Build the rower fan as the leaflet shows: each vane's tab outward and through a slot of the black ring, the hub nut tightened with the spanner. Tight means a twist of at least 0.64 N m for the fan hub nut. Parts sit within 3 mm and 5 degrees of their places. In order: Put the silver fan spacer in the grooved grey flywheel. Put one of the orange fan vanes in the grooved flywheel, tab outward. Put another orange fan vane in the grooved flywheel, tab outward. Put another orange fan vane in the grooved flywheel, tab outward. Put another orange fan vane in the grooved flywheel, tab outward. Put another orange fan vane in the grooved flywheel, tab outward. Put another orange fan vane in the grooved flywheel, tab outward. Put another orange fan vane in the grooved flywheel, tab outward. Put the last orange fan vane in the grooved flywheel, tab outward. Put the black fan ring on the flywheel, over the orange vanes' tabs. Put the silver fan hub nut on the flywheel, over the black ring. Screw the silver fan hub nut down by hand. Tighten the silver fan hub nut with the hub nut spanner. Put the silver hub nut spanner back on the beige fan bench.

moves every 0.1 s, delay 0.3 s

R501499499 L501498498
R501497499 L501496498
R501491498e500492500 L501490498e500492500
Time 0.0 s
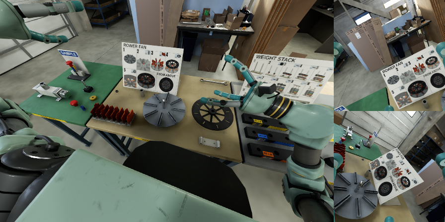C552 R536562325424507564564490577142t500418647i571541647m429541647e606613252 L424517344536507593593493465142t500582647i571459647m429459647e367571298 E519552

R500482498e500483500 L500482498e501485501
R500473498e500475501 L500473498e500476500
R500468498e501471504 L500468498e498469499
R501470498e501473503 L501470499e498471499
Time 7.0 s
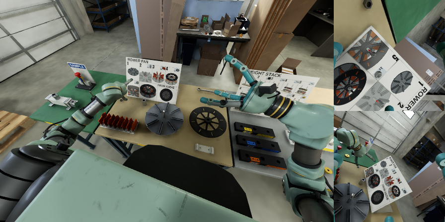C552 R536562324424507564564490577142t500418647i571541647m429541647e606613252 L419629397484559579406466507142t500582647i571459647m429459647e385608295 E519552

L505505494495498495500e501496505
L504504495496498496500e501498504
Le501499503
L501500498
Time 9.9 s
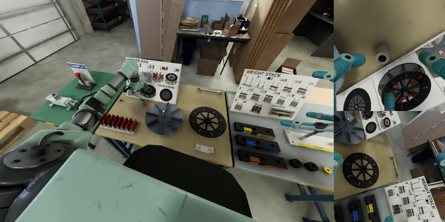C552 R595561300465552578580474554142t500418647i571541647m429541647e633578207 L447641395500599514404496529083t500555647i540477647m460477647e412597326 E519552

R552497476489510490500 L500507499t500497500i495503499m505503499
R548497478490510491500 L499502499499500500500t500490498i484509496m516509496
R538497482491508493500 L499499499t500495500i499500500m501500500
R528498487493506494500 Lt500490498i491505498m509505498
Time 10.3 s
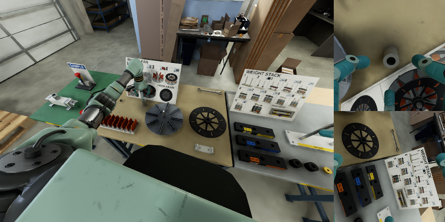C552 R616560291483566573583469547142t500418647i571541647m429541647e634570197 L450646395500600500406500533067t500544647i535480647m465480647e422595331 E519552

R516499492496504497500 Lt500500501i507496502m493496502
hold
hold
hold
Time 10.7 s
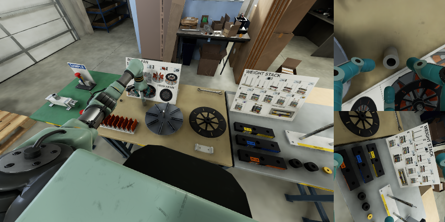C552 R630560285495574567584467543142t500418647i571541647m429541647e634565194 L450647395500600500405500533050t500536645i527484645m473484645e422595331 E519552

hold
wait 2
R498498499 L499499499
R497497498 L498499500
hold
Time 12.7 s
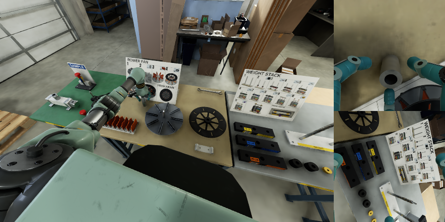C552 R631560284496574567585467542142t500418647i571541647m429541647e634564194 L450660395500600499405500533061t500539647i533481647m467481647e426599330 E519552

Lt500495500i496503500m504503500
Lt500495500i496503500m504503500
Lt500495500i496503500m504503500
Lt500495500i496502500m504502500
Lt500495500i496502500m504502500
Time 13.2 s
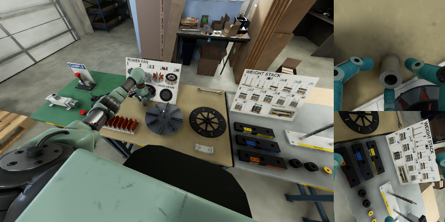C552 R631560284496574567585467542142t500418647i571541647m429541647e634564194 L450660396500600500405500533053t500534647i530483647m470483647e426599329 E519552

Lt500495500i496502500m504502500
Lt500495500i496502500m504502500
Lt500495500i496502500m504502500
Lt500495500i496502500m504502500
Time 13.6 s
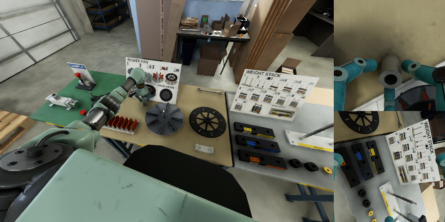C552 R631560284496574567585467542142t500418647i571541647m429541647e634564194 L450660396500600500405500533042t500528647i525486647m475486647e426599329 E519552

Lt500495500i496502500m504502500
Lt500495500i496502500m504502500
Lt500499500i498501500m504503500
Lt500495498i493504497m507504497
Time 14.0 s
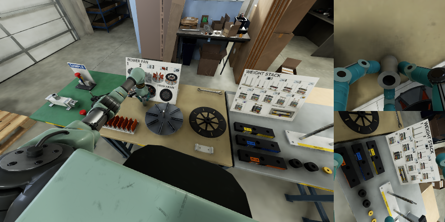C552 R631560284496574567585467542142t500418647i571541647m429541647e634564194 L450660396500600500405500533030t500522647i520488647m480488647e426599329 E519552

Lt500489495i486508493m514508493
L499497499
L499487499t500489495
L501475497t500490495i487508493
L510463489
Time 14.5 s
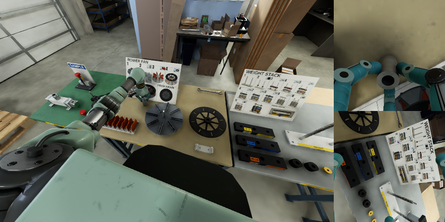C552 R631560284496574567585467542142t500418647i571541647m429541647e634564194 L450660396500600500405500533026t500520647i519489647m482490647e425599329 E519552

L520459479t500490495i486509492m513507493
L528459470t500488495i484510492m515508492
L532461466t500487494i483511491m517509491
L535464464t500486493i482511490m518509490
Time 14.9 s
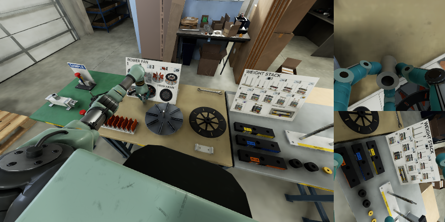C552 R631560284496574567585467542142t500418647i571541647m429541647e634564194 L451653394500600500405500532025t500519646i519489646m482490646e423598329 E519552

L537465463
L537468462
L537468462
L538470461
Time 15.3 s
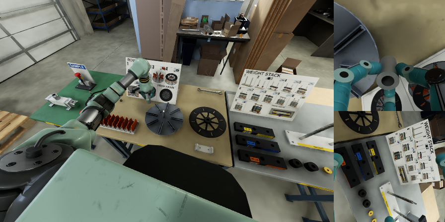C552 R631560284496574567585467542142t500418647i571541647m429541647e634564194 L463638383500600501405500533025t500519646i519489646m482490646e419595330 E519552

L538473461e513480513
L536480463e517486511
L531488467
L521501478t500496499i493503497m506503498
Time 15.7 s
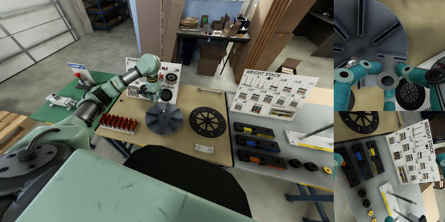C552 R631560284496574567585467542142t500418647i571541647m429541647e634564194 L477627370500600501405499533024t500519646i519489646m482490646e419587334 E519552

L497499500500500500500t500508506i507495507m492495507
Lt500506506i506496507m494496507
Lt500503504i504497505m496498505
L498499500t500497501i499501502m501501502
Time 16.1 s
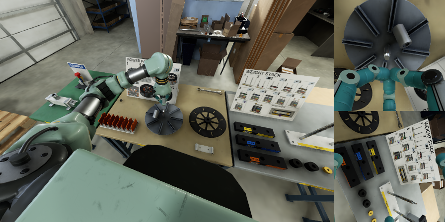C552 R631559284496574567585467542142t500418647i571541647m429541647e634563194 L489622358500600500405500533000t500508641i507497640m494497640e424583337 E519552

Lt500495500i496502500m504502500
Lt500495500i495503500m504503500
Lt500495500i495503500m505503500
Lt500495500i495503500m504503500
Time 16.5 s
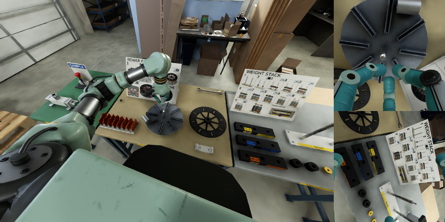C552 R631559284496574567585467542142t500418647i571541647m429541647e634563194 L486622360500600500405500533010t500512647i512493647m489494647e423582337 E519552

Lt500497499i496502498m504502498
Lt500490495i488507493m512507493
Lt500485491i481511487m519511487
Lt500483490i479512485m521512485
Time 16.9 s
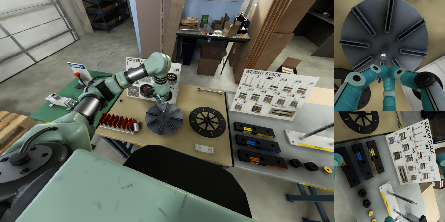C552 R631559284496574567585467542142t500418647i571541647m429541647e634564194 L487622360499600500405499533000t500508648i507496648m493496648e423582337 E519552

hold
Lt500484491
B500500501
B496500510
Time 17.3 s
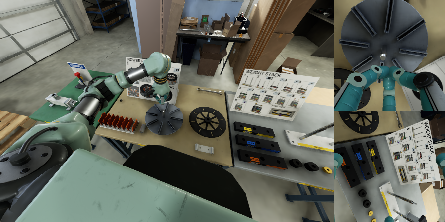C552 R631559284496574567585467542142t500418647i571541647m429541647e634564194 L487622360500600500405499533000t500506647i506497647m494497647e423582337 E519552

B488500526
B480499543
B476499552
B477499550
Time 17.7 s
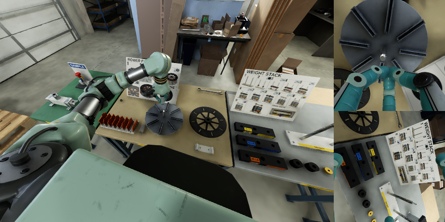C552 R631559284496574567585467542142t500418647i571541647m429541647e633564193 L486622360499600500405499533000t500506646i506496647m495496647e423582337 E519552

B482500538
B491500519
hold
hold
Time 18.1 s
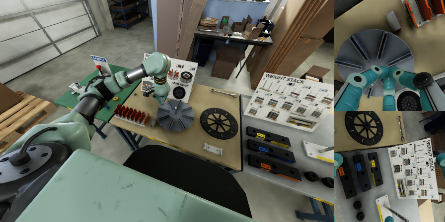C552 R631559284496574567585467542142t500418647i571541647m429541647e634564194 L486622360500600501405500533000t500506647i506496647m495496647e423582337 E519552

hold
hold
hold
hold
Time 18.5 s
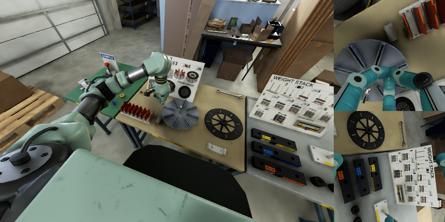C552 R631560285496574567585467542142t500418647i571541647m429541647e634563194 L487622361500600500405499533000t500506647i506496647m495496647e423583337 E519552

hold
hold
hold
hold
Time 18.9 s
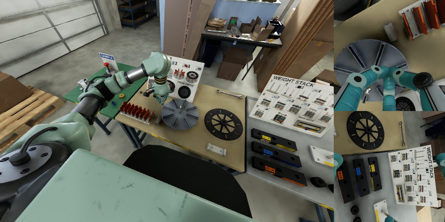C552 R631559284496574567585467541142t500418647i571541647m429541647e634564194 L486622360500600501405499533000t500506647i506496647m495496647e423582337 E519552

hold
L497502497501504502500t500487493i483510489m516510489
L496505496502509504500i484510489
L495509495503515507500t500492495i489507492m511507492e504499501
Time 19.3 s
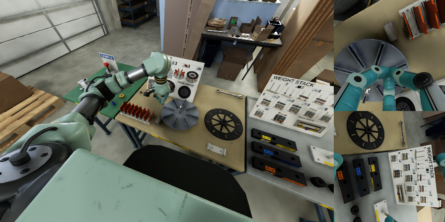C552 R631559284496574567585467542142t500418647i571541647m429541647e634563194 L487622360499600500405499533000t500506647i506496647m495496647e423582337 E519552

L495512494504518508500t500498498i496502497m503502497e504499501
L494513493505520509500t500511500i509495500m491495500e503500501
L494513492506520509500t500504500i503498500m497498500e503500501
L493512492507520509500t500511500i509495500m491495500
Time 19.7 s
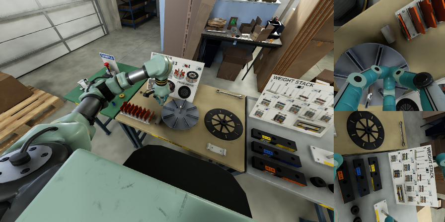C552 R631559284496574567585467542142t500418647i571541647m429541647e634564194 L486624359495600503409494542000t500506647i506497647m494497647e424583337 E519552

L493512492507519508500t500503500i504498500m496498500e500504498
L493513491507519507500t500511500i510494500m490494500e499509496
L493513492507519507500t500503500i504498500m496498500e497509496
L493513492508520506500t500510500i510494500m491495500e496513494
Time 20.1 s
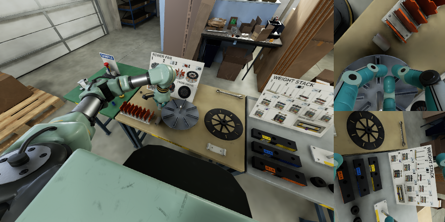C552 R631559284496574567585467542142t500418647i571541647m429541647e634563194 L484629357485598513424481562010t500513647i511494647m489494646e424582337 E519552

L492513492509520506500t500511500i510494500m490494500e494515492
L492513492509520505500e492513492
L493513492509520505500e490513491
L493513492510519504500
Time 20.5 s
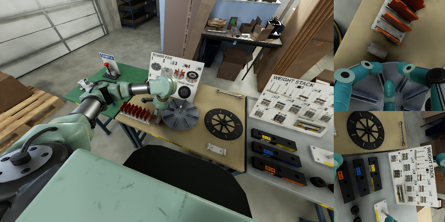C552 R631559284496574567585467542142t500418647i571541647m429541647e634564194 L481634355481595526444468576027t500522647i518489646m482490646e422585336 E519552

L493513492510519504500
L492514492510519503500
L493514492510520502500
L493514493510520501500e476522476
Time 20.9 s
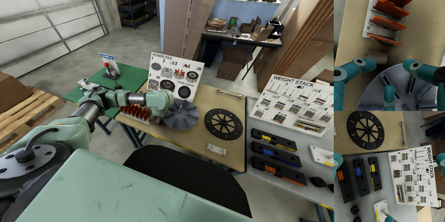C552 R631559284496574567585467542142t500418647i571541647m429541647e634563194 L479639353484590541467456583047t500532647i527484647m473484646e419591332 E519552

L493514494511520501500e474517477
L493513495511518500500
L494512496510517500500
L497511497507513499500
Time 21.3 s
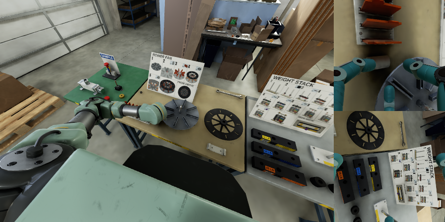C552 R631559284496574567585467542142t500418647i571541647m429541647e634564194 L477645351493583555490444582048t500532647i527484647m473484646e411599325 E519552

L498509498505509499500
L499506498
L498502499501502500500
hold
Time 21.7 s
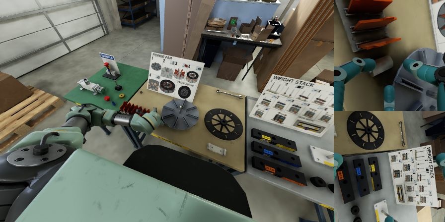C552 R631559285496574567585467542142t500418647i571541647m429541647e634563194 L476649350506576565507435575048t500532647i527484647m473484646e403601319 E519552

hold
hold
L500504503503500499500
L501510506506501499500
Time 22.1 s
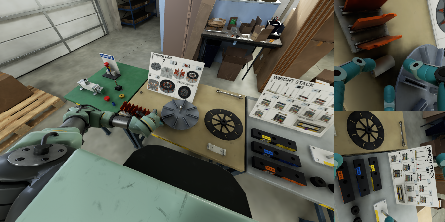C552 R631559285496574567585467542142t500418647i571541647m429541647e634563194 L476651349509574566510433574048t500532647i527484647m473484646e401601318 E519552

L502516507509503498500
L502518507510503498500
L500518505508503498500
L499517502
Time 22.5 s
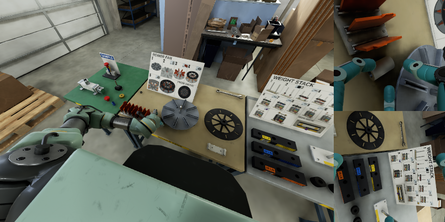C552 R631559285496574567585467542142t500418647i571541647m429541647e634563194 L476653351510571570510430570048t500532647i527484647m473484646e401601317 E519552

L499516500
L499515499
L499510500
hold
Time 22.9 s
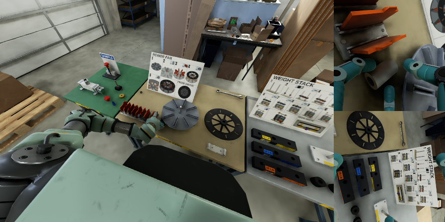C552 R631559285496574567585467542142t500418647i571541647m429541647e634563194 L477660353513565575511424564048t500532647i527484647m473484646e401604315 E519552

hold
Lt500496500i497502500m503502500
Lt500495500i496502500
Lt500495500i496502500m504502500
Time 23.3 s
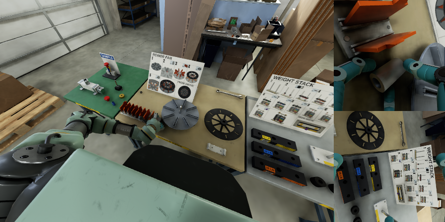C552 R631559285496574567585467542142t500418647i571541647m429541647e634563194 L477664353513565575511424564048t500532647i527484647m473484646e402606314 E519552

Lt500495500i496502500m504502500
Lt500495500i496503500
Lt500495500i496503500m503502500
Lt500495500i500501500m504502500
Lt500495500i500499500m499500500
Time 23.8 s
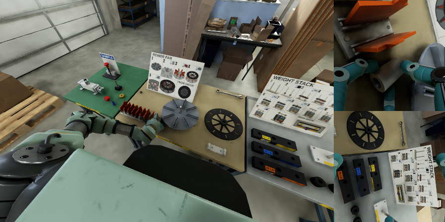C552 R631559285496574567585467542142t500418647i571541647m429541647e634563194 L477664353513565575511424564038t500526647i524486647m476486646e402606314 E519552

Lt500495500
Lt500495500m499499500
L499499499t500495497i491505496m508505497
Lt500496497m509505497
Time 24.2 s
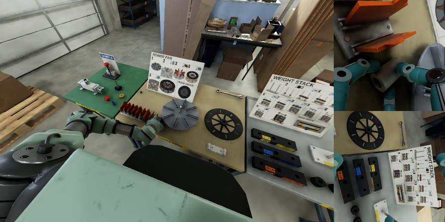C552 R631559285496574567585467542142t500418647i571541647m429541647e634563194 L477664353513565575511424564032t500520647i523487647m478487647e402606314 E519552

L499499499t500496497i491506496m509505497
L499494499t500495498i491504497m510504497
L499488499t500494498i490504497m511504496
L498480499t500494498i489504496m512505495
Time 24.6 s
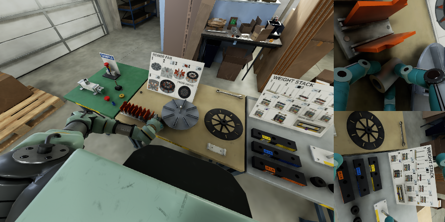C552 R631559285496574567585467542142t500418647i571541647m429541647e634563194 L477664353513565575511424564027t500517645i521489646m478489646e402606314 E519552

L498473498i487505495m514505494
L498468497t500496498i486506494m515506494
L498466496t500495498i485506494m516506493
L498465496t500494497i484506493m517507492
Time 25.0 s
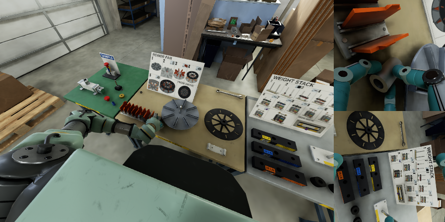C552 R631559285496574567585467542142t500418647i571541647m429541647e634563194 L477659353513565575511424564024t500514645i520490646m479489646e401605315 E519552

L497465496i483506492m518507492
L497469496t500493497i482506492m519507491
L498474497i480507491m520508490
L499484498t500492496i479507490m522508489
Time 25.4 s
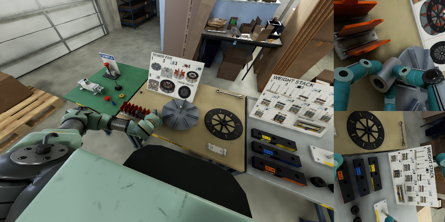C552 R631559285496574567585467542142t500418647i571541647m429541647e634563194 L476646351514565575511424564023t500513644i520491646m479489646e399601316 E519552

L499492499t500491496i478507490m523509489
Lt500491495i477508489m524509488
Lt500490495i477508488m525509487
Lt500491495
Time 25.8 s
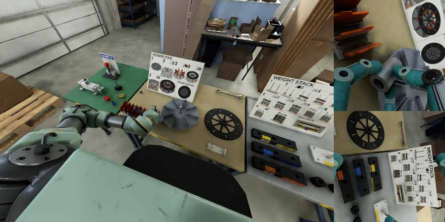C552 R631559285496574567585467542142t500418647i571541647m429541647e634563194 L476639351513565575511424564023t500513644i520491646m480489646e399600317 E519552

L500499499500499500500i476508488
L503497501497496501500
L508495503493492502500t500492496i476507488e523505511
L512492506489489503500
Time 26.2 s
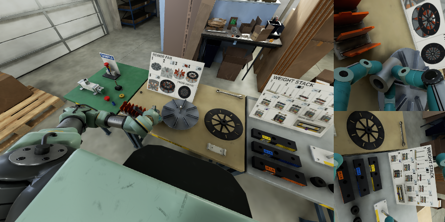C552 R631559285496574567585467542142t500418647i571541647m429541647e634563194 L476639351513565575511424564022t500512644i520491646m480489646e399600317 E519552

L515491507486486503500
L516491507485485502500m526509486
L517490507484485502500e540490525
L516490507484486501500i475507487e535473531
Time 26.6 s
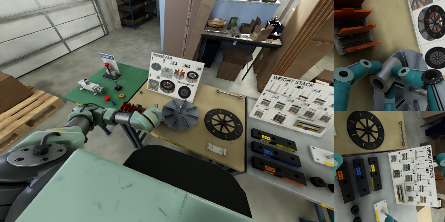C552 R631559285496574567585467542142t500418647i571541647m429541647e634564194 L479638352504572569506431572022t500512644i520490646m480489646e406602320 E519552

L515489507484486501500m526508486e531461533
L514490507484485500500t500493497e527460529
L514489507484485499500i475506488
L514489507484485498500t500494497
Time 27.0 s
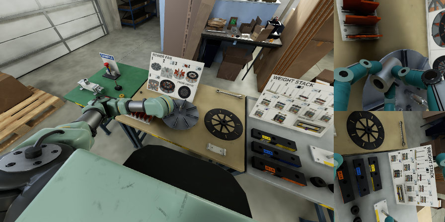C552 R631559285496574567585467542142t500418647i571541647m429541647e634563194 L485635355491584553492446584022t500512644i520490646m480489646e420599328 E519552

L515489507484485497500
L514489507485485496500i476506488
L514490507485485496500
L514490507485485495500t500495497i475506488
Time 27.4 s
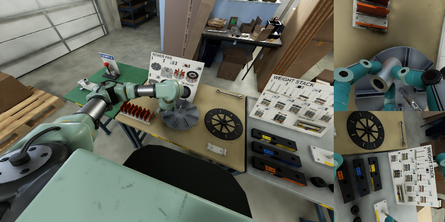C552 R631559284496574567585467542142t500418647i571541647m429541647e634563194 L490632357483593532475464590022t500512644i520490646m480489646e429585337 E519552

L514489507485486494500
L513490508486486493500t500495498m526507486
L513489508487485492500i475505488
L513491507487485492500
